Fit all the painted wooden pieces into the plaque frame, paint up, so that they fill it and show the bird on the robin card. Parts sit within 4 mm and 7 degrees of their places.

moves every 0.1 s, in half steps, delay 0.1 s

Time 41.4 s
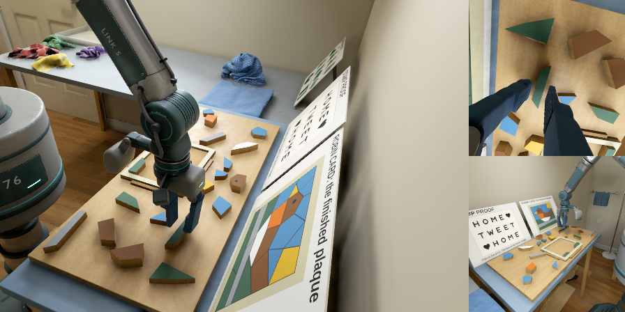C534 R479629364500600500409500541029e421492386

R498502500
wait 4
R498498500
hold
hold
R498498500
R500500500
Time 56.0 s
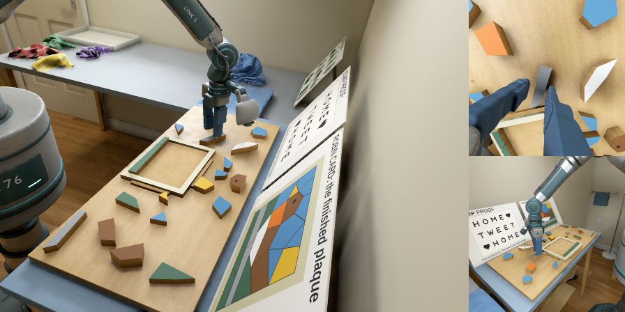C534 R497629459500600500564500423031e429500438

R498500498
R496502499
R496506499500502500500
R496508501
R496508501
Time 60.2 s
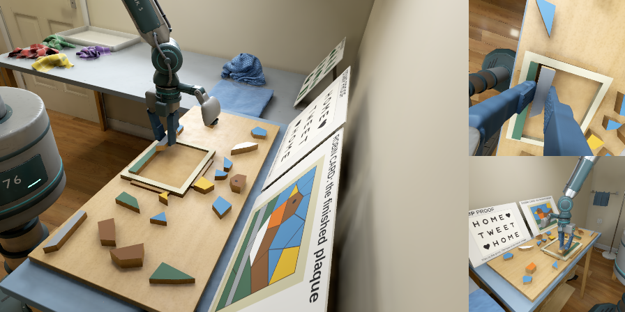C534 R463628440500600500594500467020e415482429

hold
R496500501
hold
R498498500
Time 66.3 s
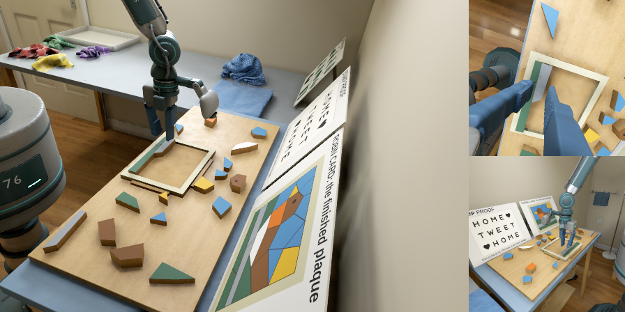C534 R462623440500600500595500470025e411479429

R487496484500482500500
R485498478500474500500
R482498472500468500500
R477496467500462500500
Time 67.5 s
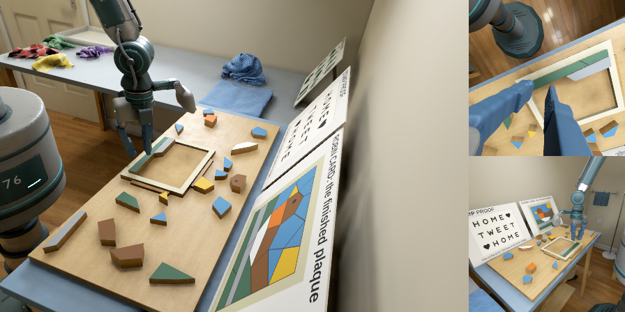C534 R449622417500600500581500559025e405473416

R470496452500446500500
R473496454498446500500
R475496453498444500500
R473498454500444500500
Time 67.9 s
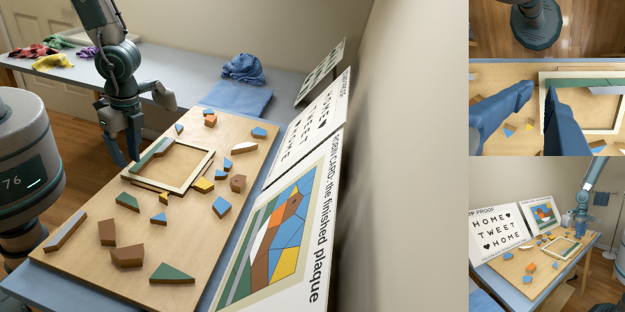C534 R444622407500600500551500586025e403472410

R473498454500446500500
R473498454498446500500
R473498454498444500500
R472496452498444500500
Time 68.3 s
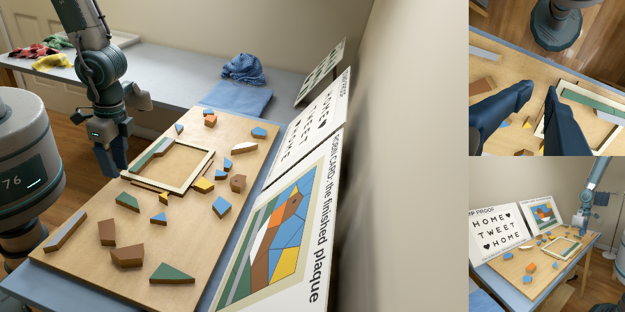C534 R439622397501600500513500599025e400471404

R472496450498444502500
R472496450498444502500
R474498451500446500500
R472500452500446500500
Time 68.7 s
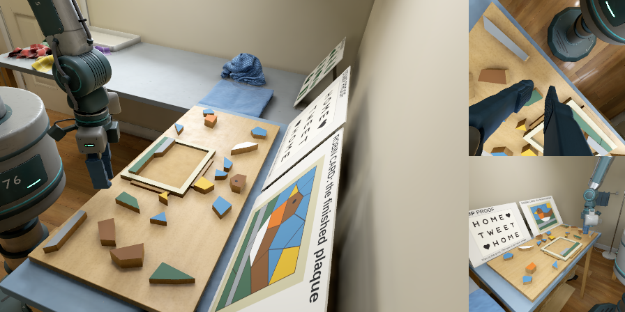C534 R434622387500600501473500596025e397470398

R470500450498444500500
R470498450498444500500
R470496452498446500500
R473496454498446500500
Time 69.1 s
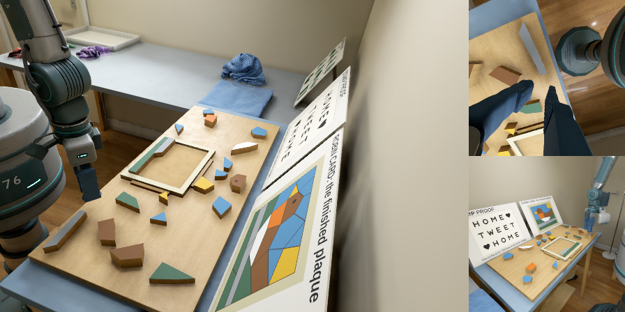C534 R428622376501600500437500578025e394470392

R475498455498448500500
R477500457498452502500
R478500459498456502500
R480500465498460500500
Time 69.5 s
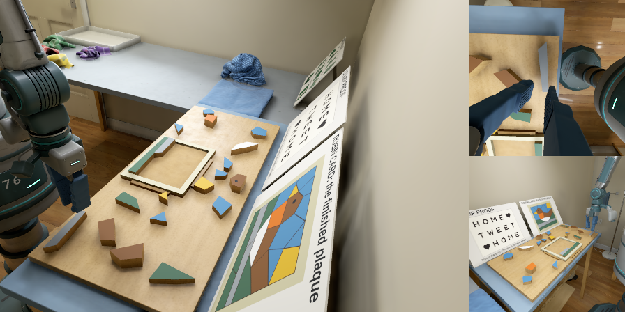C534 R423622367500600500414500550025e392470387

R481500470498466500500
R485502478498474500500
R489502483500480500500
R492508489500486500500
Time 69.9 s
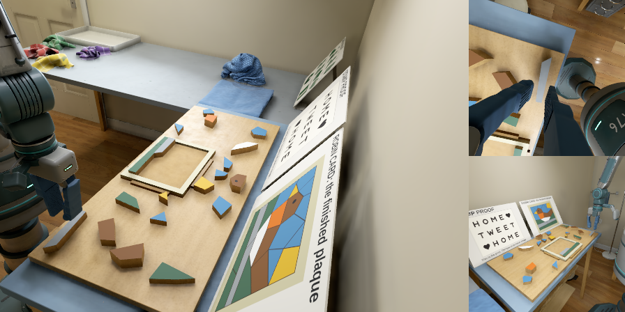C534 R420623362500600500405500531025e391471383

R495518493498490500500
R495524495
R497524496500498500500
R498516498
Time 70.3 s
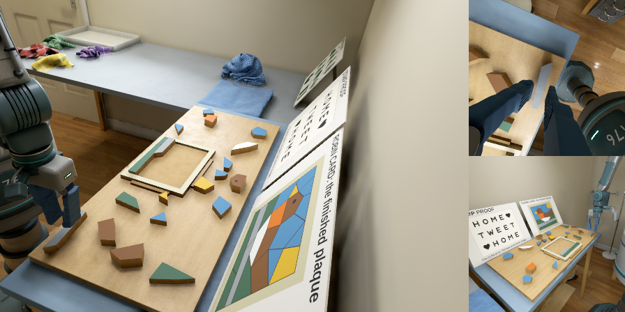C534 R420628360500600500404500526025e394474380

R500510500
R500502502
hold
hold
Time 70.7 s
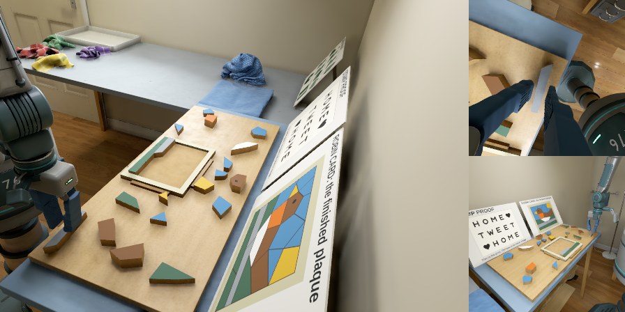C534 R420629360500600500404500526025e395475379

hold
hold
hold
R500498502
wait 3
R498500502
R501502506
R501504506500502500500
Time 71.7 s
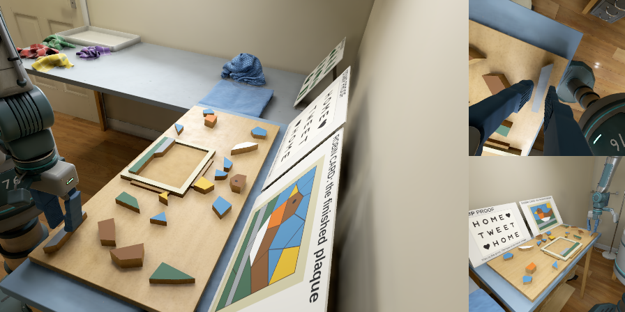C534 R420630361500600500404500527025e396475379

R501508506
R499510504
R501510504
R500508502
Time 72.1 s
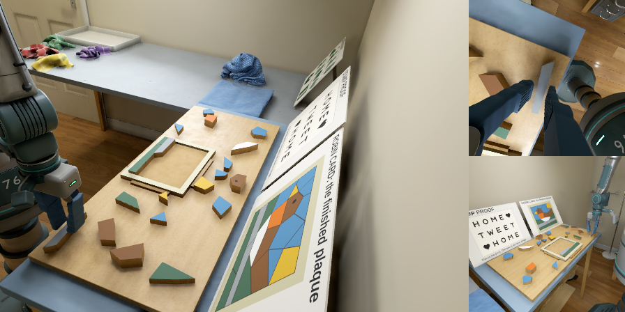C534 R420632362500600500404500527025e398476378

R500510500
R498510500
R498508500
R498506500
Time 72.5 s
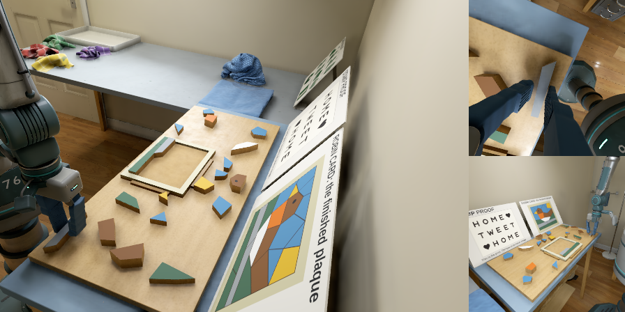C534 R421634361500600500404500527025e400478377

R498504502
R498502502
hold
hold
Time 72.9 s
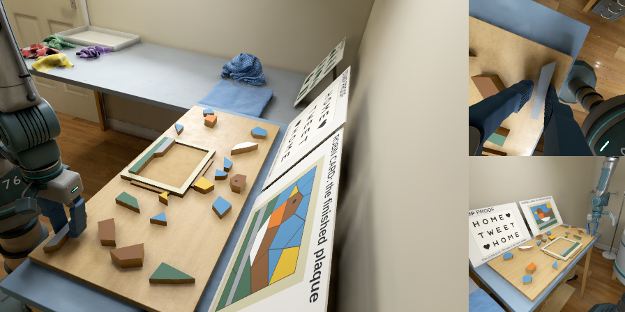C534 R421635361500600500404500527025e400479376

R498498500500500500489
hold
hold
hold
hold
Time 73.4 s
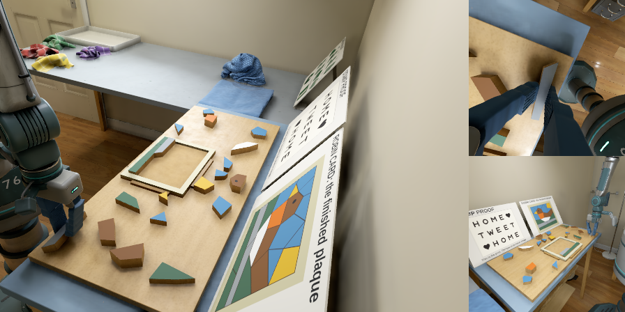C534 R421635361500600500404500527016e400479376

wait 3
R500484502
R500468502
R498454502
R498450502
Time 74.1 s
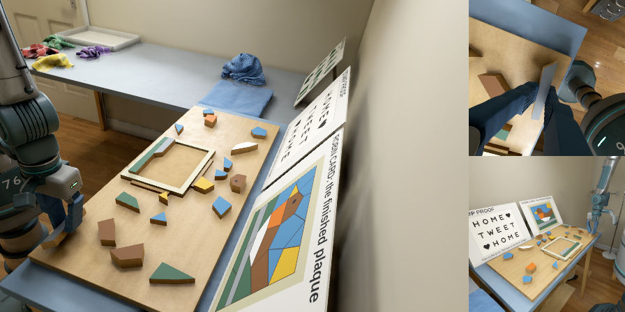C534 R421630362500600500404500527016e396475379

R500460502500502500500
R503474504500506500500
R505488507500512500500
R506496511500518500500
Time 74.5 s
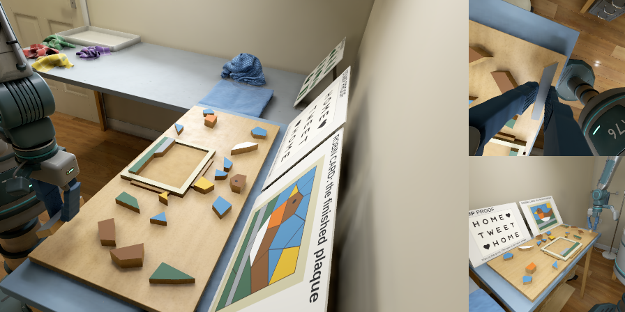C534 R421624362500600500405500530016e392472383

R509498519500524500500
R511498523500532500500
R514498528500538500500
R517500530500544500500
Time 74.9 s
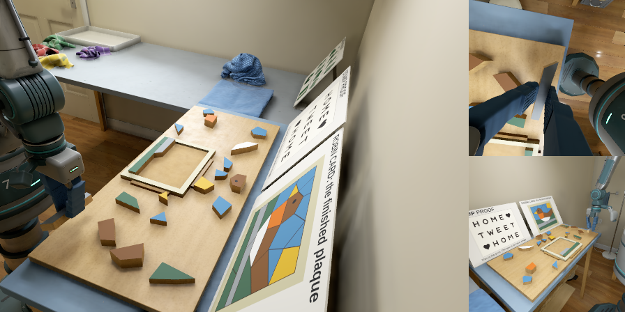C534 R424624366500600500415500552016e394471386

R519498534500550498500
R521498535500554498500
R520496537502556500500
R520498537502558500500
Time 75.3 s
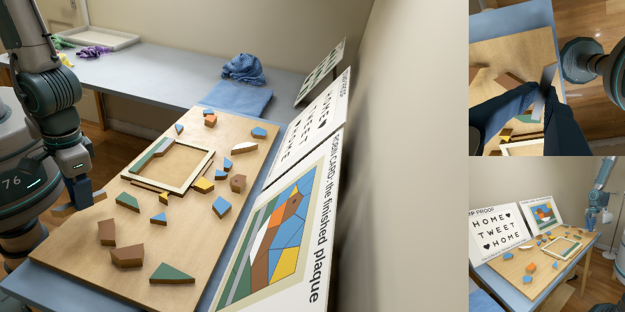C534 R428624374500600500440500580016e396471390

R520498535502558500500
R518500536500558500500
R518500538500558498500
R520500539502558498500
